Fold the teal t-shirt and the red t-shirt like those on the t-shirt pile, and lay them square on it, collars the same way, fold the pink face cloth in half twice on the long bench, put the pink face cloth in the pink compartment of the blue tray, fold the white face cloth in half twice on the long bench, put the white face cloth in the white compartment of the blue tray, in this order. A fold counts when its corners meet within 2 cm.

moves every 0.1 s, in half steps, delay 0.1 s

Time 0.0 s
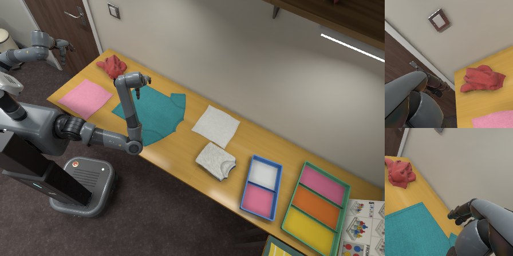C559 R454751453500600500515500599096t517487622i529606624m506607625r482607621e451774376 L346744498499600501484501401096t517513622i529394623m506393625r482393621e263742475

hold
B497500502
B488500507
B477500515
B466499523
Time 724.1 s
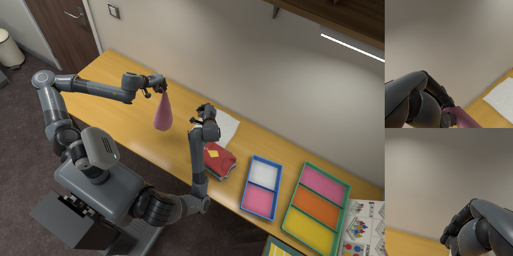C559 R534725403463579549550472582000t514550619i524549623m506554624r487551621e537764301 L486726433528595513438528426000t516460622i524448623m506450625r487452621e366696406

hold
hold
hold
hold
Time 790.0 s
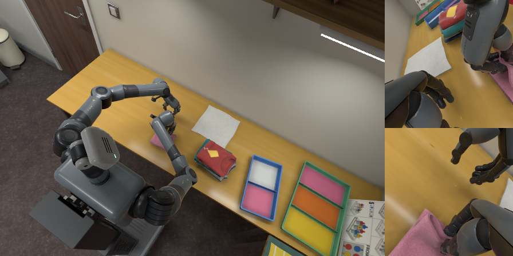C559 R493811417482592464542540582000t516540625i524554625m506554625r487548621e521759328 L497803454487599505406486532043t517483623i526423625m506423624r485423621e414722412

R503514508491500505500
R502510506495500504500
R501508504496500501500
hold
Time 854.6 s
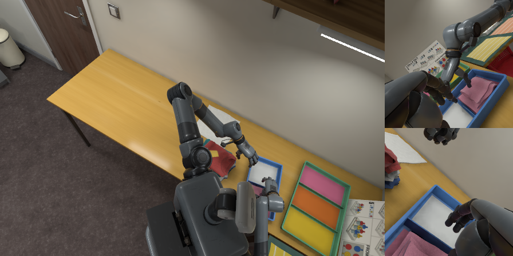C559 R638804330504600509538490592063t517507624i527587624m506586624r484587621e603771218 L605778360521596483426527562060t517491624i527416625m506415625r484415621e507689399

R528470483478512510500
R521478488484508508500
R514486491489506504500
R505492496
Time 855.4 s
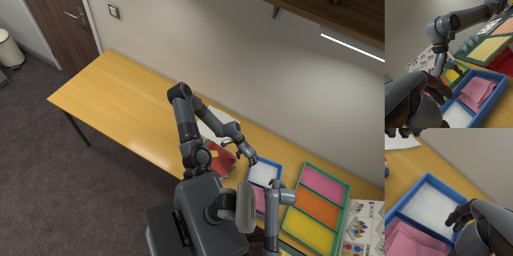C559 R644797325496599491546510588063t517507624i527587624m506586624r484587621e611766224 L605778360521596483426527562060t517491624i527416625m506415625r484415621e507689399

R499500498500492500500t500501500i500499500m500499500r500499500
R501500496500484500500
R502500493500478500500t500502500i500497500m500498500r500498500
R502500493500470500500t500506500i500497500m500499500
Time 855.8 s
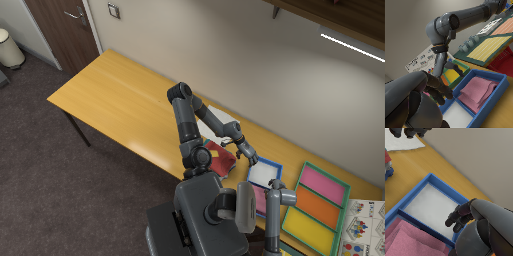C559 R644797325496599490541510591062t517507624i527586624m506586624r484586621e612766223 L605778360521596483426527562060t517491624i527416625m506415625r484415621e507689399

R502500493502464499500t500502500i500497500m500498500
R502502493502464499500t500505500i500497500m500498500r500498500
R503502490500464500500t500512499i499493500m500495500r500497500
R502502493500462500500t500501500i500499500m500500501
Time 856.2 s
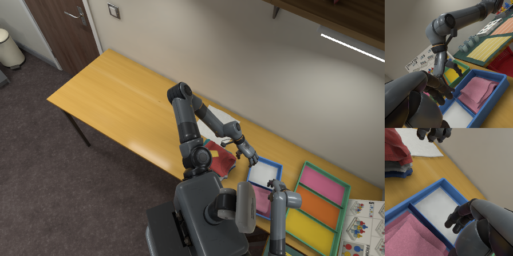C559 R645797323499600490517510598056t517511624i527583624m506584624r484585621e615763221 L605778360521596483426527562060t517491624i527416625m506415625r484415621e507689399

R502504495501462502500t500506500i500495500m500497500r500497500
R502504495501464502500t500496500i500501500
R502504493500464500500t500499500i500499500m500497500r500497500
R501502491500464500500m500498500
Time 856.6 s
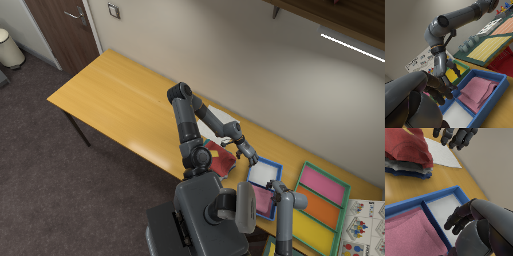C559 R645798322501600491489509599045t517517623i526578625m506581624r484581621e619759221 L605778360521596483426527562060t517491624i527416625m506415625r484415621e507689399

R503502490501464502500t500501500i500498500m500498500r500497499
R501504491503462501500t500503500m500499500
R502506493502462499500t501510499i500495500m500498500r500497500
R502506493500464500500t500502500i500499500m500499500
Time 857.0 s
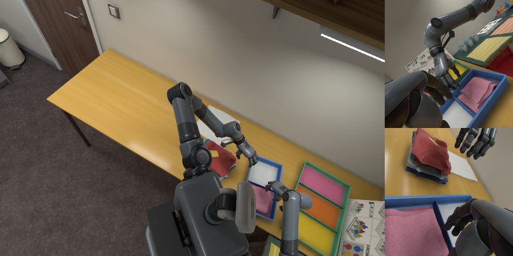C559 R646799321504600492462509592045t517516623i526577625m506578625r485578621e622756222 L605778360521596483426527562060t517491624i527416625m506415625r484415621e507689399

R504506492501464502500t500509498i500494499m500496499r500497500
R504508492501464502500t499498500i500499500m500498500
R504508492500462500500t500502500i500498500m500499500r500497500
R502508493500462500500t501509499i500495500m500497500
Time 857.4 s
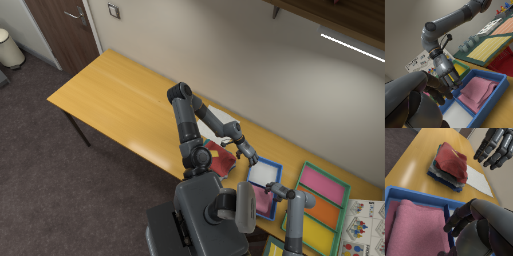C559 R647800319505600495439508579034t517524622i526573624m506575624r485575621e624753225 L605778360521596483426527562060t517491624i527416625m506415625r484415621e507689399

R502508495500464500500t500500501i500498500m500496500r500497500
R502512495500464500500t500504500i500497500m500498500
R501514496501464502500t499495501i500501500m500499500r500498500
R501516496499468503500t500499500
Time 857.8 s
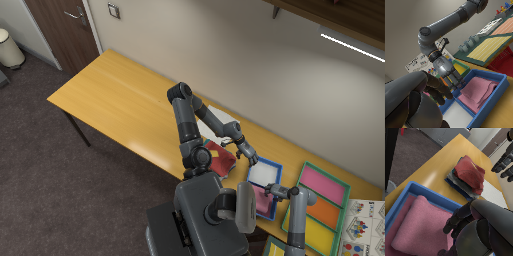C559 R647803318507600497419508559029t517526623i526570624m506572624r485572621e626750230 L605778360521596483426527562060t517491624i527416625m506415625r484415621e507689399

R501516497498474501500t500497500m500498500r500499500
R501514497500482500500t500502500i500499500m500499500
R501514497500488500500t500499500i500499500m500499500
R499518498t500503500
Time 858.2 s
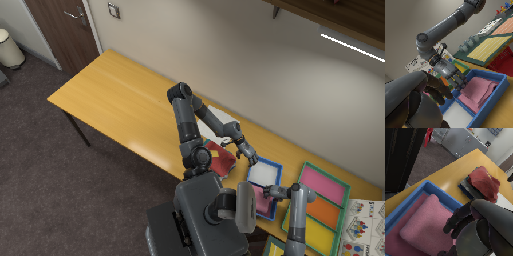C559 R647806318506600498409507541030t517524623i526570624m506571624r485571621e627749234 L605778360521596483426527562060t517491624i527416625m506415625r484415621e507689399

R500520500t500498500m500499500
R502522499
R502524499
R499526498
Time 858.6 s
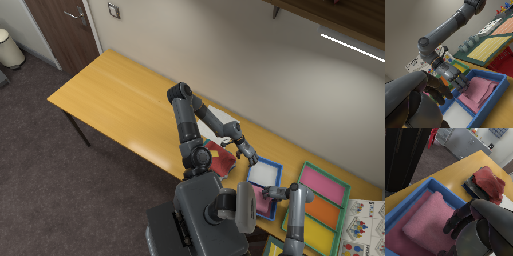C559 R647810317506600497408507539029t517524623i526570624m506570624r485571621e627750236 L605778360521596483426527562060t517491624i527416625m506415625r484415621e507689399

R497524499
R498518501
R499512503t500502500i500499500m500498500r500498500
R499506503501500497500t500504500m500499500r500495500
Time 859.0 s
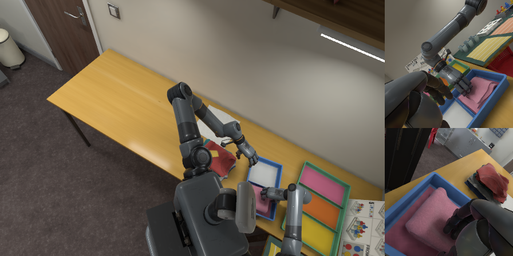C559 R647815317506600497408507539030t517523623i526570624m506570624r485571621e625751237 L605778360521596483426527562060t517491624i527416625m506415625r484415621e507689399

R496502501501500496500t501513497i500494499m500497499
R496500501499500496500t500503501i500497501m500497501
R494500502497500497500t500501501i500498501m500497501r500496500
R494500502499500496500t499499502i500497501m500497501
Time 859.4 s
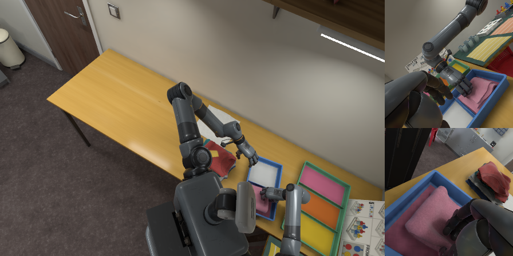C559 R647816318508600497408509539018t517532622i525566624m506567624r486566621e625751237 L605778360521596483426527562060t517491624i527416625m506415625r484415621e507689399

R494500502499500496500t501507498i500496499m500498499r500495500
R494500502499500496500t502523492i499487496m500493498r500495500
R492500503499500496500t504534484i498481492m500489496r500495500
R492500503499500496500t504529486i499482493
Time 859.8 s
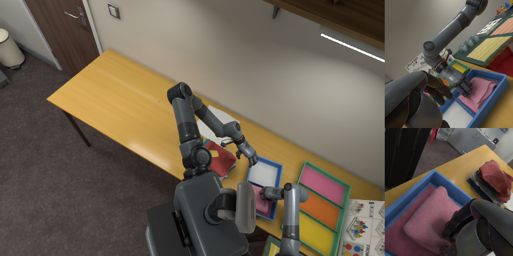C559 R645816318511599496409512539007t518538621i525560623m506562624r486561621e625752236 L605778360521596483426527562060t517491624i527416625m506415625r484415621e507689399

R494500502499500496500m500492497
R496500501499500496500m500492497r500499500
R494500502499500496500t504527486i498481492m500490497r500498500
Rr500497500
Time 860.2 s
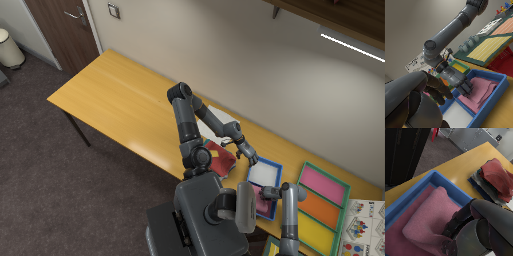C559 R644816319514599495409515539001t518542621i525559624m506560623r486557621e625752236 L605778360521596483426527562060t517491624i527416625m506415625r484415621e507689399

Rt504528485i498480492m500490496
Rm500489496r500498500
Ri498479491
Rt504529485r500498500
Rt504530484i498479491m500489495
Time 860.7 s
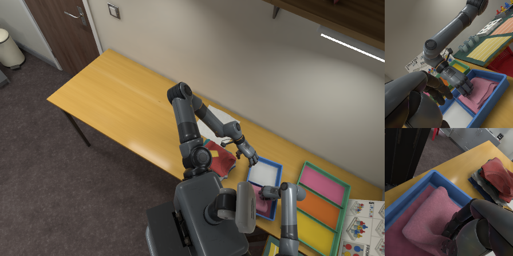C559 R644815319515599495409515539000t518542621i525558624m506559624r487554621e625752236 L605778360521596483426527562060t517491624i527416625m506415625r484415621e507689399

hold
R500500500
R500498500i498478491m500488495r500499500
R500494500i498478490
R500490500
R499490503t504531483i498478490r500499500
R499494504
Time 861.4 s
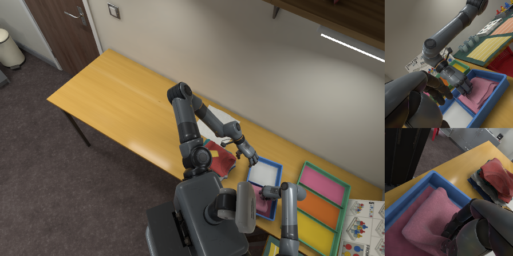C559 R644814319515599495409516539000t518541622i524558625m506558625r487552621e625752236 L605778360521596483426527562060t517491624i527416625m506415625r484415621e507689399

R499496504
R502498506
R503498508500502500500
R503498509500504500500m500488494
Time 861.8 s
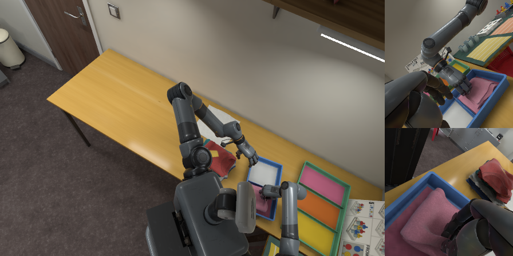C559 R644813320515599495409515539000t518541622i524558625m506558625r487551621e625751237 L605778360521596483426527562060t517491624i527416625m506415625r484415621e507689399

R504498511500504500500
R505498513500504500500
R504498511t505532483
R503500509500504500500
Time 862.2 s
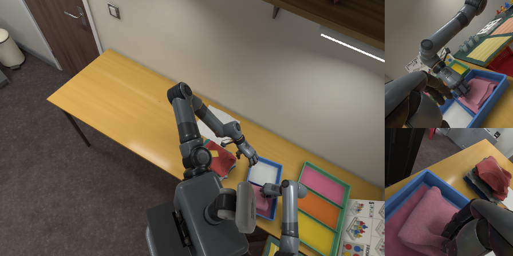C559 R645813322514599494410515541000t517541622i524558625m506558625r487551621e625751239 L605778360521596483426527562060t517491624i527416625m506415625r484415621e507689399

R502500506
R501500504i498477489
Rr500499500
hold
